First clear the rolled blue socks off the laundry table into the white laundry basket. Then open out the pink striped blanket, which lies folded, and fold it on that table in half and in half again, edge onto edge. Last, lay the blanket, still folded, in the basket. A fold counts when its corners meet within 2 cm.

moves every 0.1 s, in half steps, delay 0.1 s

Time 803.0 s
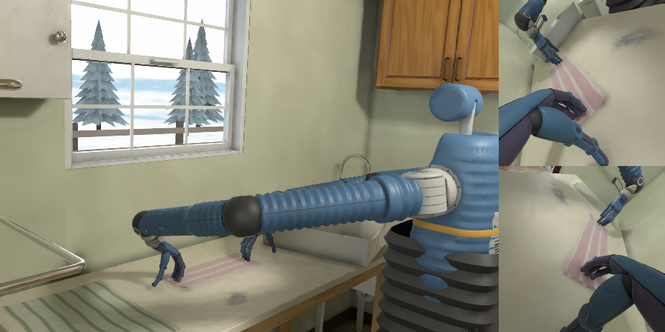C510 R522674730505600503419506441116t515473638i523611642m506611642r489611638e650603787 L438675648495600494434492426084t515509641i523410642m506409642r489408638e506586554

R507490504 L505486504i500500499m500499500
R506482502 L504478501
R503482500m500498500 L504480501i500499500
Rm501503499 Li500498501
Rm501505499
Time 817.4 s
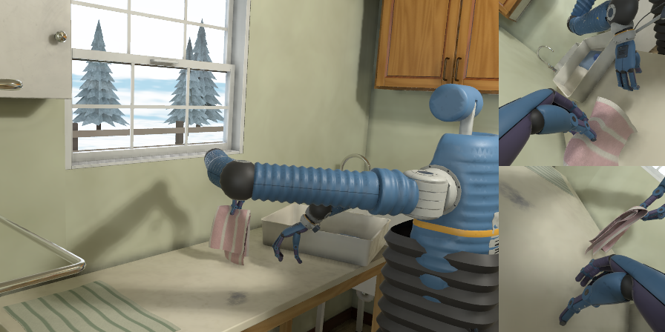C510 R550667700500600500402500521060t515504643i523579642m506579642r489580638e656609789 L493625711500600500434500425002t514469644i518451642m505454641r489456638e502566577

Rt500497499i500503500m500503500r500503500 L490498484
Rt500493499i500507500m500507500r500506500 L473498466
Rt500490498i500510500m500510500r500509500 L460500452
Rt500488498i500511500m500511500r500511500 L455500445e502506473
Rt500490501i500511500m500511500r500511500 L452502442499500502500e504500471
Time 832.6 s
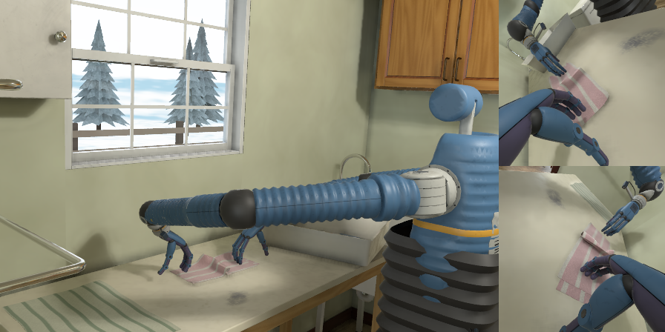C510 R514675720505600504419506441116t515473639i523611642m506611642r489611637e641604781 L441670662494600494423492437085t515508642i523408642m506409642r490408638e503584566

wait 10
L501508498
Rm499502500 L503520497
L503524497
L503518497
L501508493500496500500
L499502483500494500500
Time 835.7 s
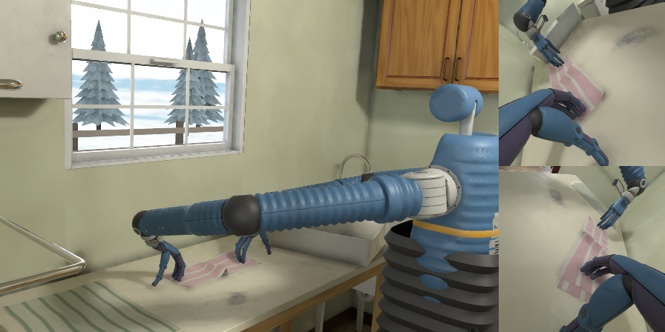C510 R517675724505600504419506441116t515473639i523611642m506613642r489611637e645604784 L438675649495600495433493426085t515508642i523409642m506409642r490408638e505586556

R517500517 L502502494
R518500519 Lm500500501
R518498519 L502502494i500503500
R514498512m500497501
Ri499500500 L503502497m501500500
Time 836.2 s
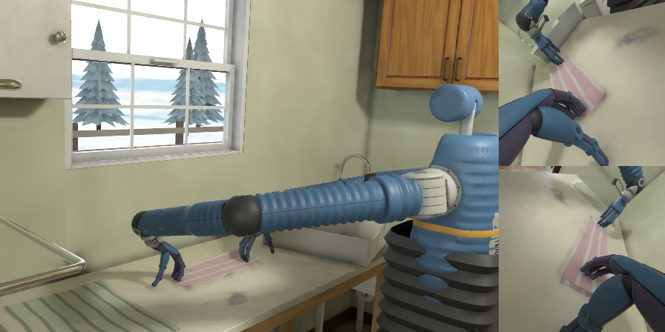C510 R521675728505600504419506441116t515473639i523611642m506611642r489611637e649604786 L438675649495600495434493426085t515508642i523409642m506409642r490408638e506586555

hold
Li500502500
hold
hold
hold
Li500501500
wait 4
Rm500497501
Li499501501
hold
hold
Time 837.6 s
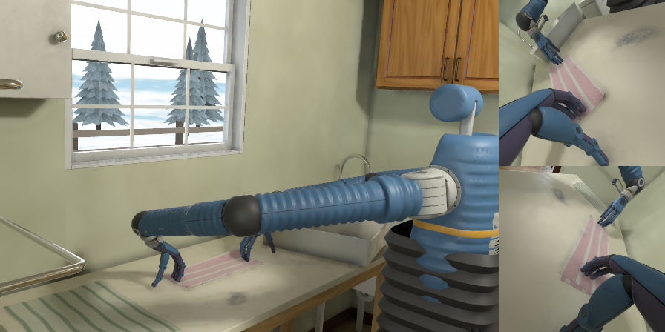C510 R522675729505600504419506441116t515473639i523611642m506611642r489611637e650604787 L437675649495600495434493426085t515508642i523409642m506409642r490408638e506586555

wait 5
Rm499497501 Li500501500
hold
hold
Lm500500501
Rm500497501
hold
hold
hold
Lm499500500
hold
hold
hold
hold
Rm500498500
hold
Lm500500501
hold
hold
hold
hold
Li501500500
hold
Lm501500500
Rm500497501
hold
Li500500501
Lm500500501
Li499500501
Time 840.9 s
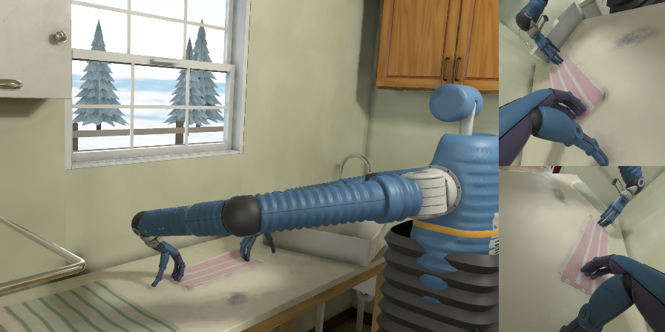C510 R522674729505600504419506441116t515473639i523611642m506611642r489611637e650604787 L437675649495600495434493426085t515508642i523409642m507408642r490408638e506586555

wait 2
Lm500501500
R500492503
R496478507e485486495 Li500501500
R488468516m500499500
R482466524m500502499
R475472532
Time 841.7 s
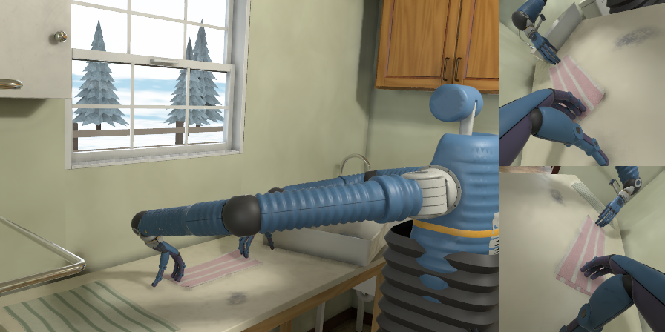C510 R520671731506600504419507441116t515473639i523611642m506609643r489611637e649601787 L437675649496600495433493426085t515508642i523409642m506409642r490408638e506586555

R470476538 Lm499500500
R470484538m500501500 Li499500500
R477496533
R483510525
R490518518e485510487 Lm500501500
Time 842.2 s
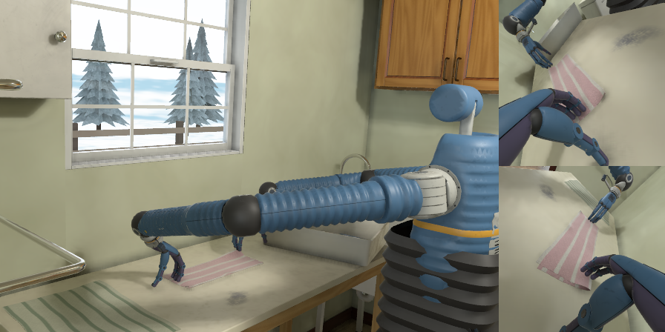C510 R512668740506600504419507441116t515473639i522611642m506611642r489611637e645600785 L438675649496600495433493426085t515508642i523408642m505408642r490408638e506586555

R492522512e485510487
R495520509
R498518509
R498514509 Lm501501501
R498512509 Li500501500
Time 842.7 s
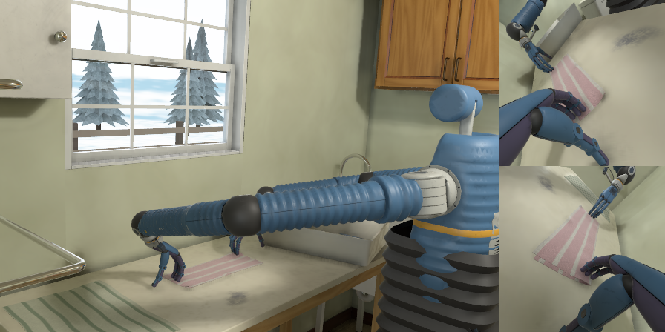C510 R510674743506600504419507441116t515473639i522611642m506611642r489611637e643603783 L438675649496600495433493426085t515508642i523409642m506409642r490408638e506586555

R498506509
R500494506
R504474501
R509462489500502500500i501500500
R519464472500504500500 Li500500501
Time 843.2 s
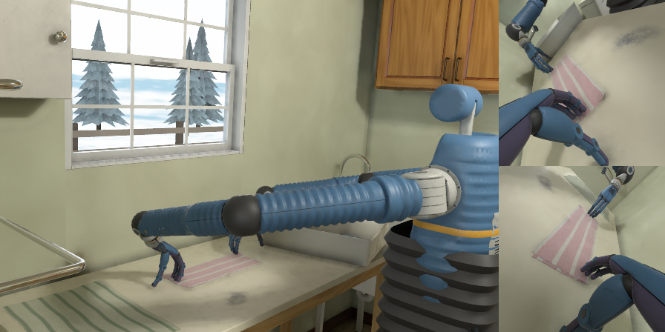C510 R509672744506600504419507441116t515473639i523611642m506611642r489611637e643603783 L437675649495600495433493426085t515508642i523409642m506409642r490408638e506586555

R528476458500508500500e508482509
R535484448500510500500
R537490445500512500500
R538494443500512500500
R536494446500510500500
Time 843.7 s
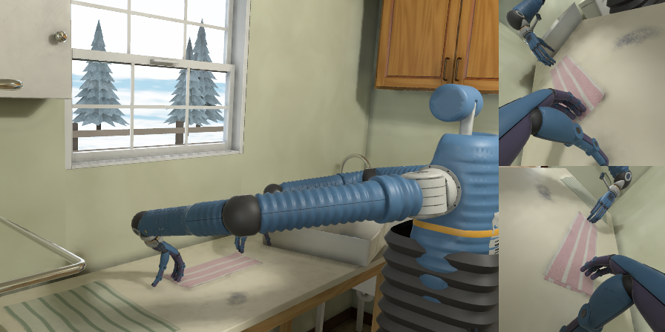C510 R517668732506600504415507448116t515473639i523611642m506611642r489611637e647599786 L437675649495600495434493426085t515508642i523409643m506409642r490408638e506586555

R531494455500508500500
R521494470500506500500e496496499 Li500500499
R512496486 Lm499500500
hold
Li500499500
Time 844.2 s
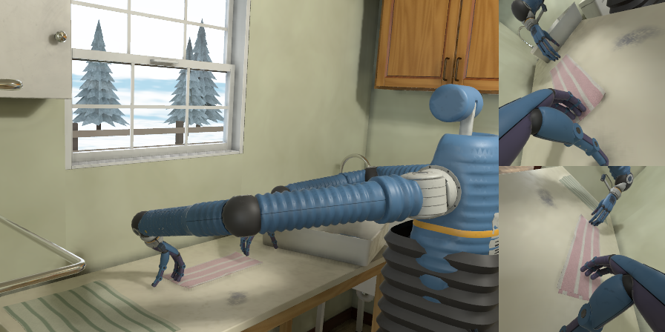C510 R522667723506600504412507453116t515473639i523611642m506611642r489611637e648597788 L437675649495600495433493426085t515508642i523409642m506409642r490408638e506586555

hold
hold
Li501500501
hold
hold
hold
hold
Lm500501501
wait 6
Li500499500
hold
hold
R505498494500508500500 L504480498
R508500488500518500500 L507462501
R510502482500528500500 L518458516m500500499
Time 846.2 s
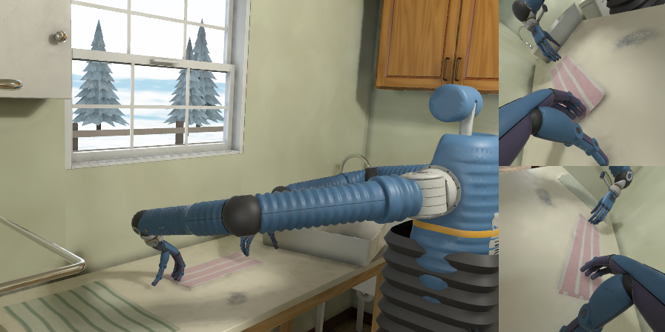C510 R522668723506600503410507457116t515473639i524611642m506611642r489611637e648597788 L438673649495600495434493426085t515508642i523408642m506409643r490408638e506586555

R513504479500534500500 L532468533500500500500i500501500
R515506476500536500500 L546480551501500498500e494496522
R515506476500538500500 L555490561503500497500e495498524
R514504475502538501500 L560494565503500497500e496502523
R514508475502538501500 L563498565503500497500e496510523
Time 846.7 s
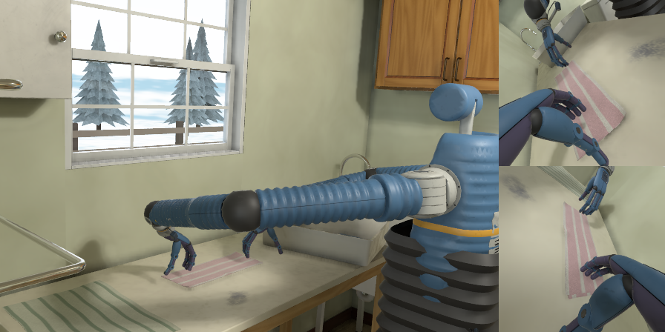C510 R525669717507600501401507487116t515473639i524611642m506611642r489611637e648599787 L448668660496600496433494426085t515508642i523409642m506409642r490408638e505582555

R511506478500532500500 L560496565504500498500e494510529
R509502484500526500500 L560494565505500497500e494508532
R508506491500516500500 L561494566e494510534
R508514494 L563496565503500497500e495508533
R505520497 L558498561503500497500e495508533
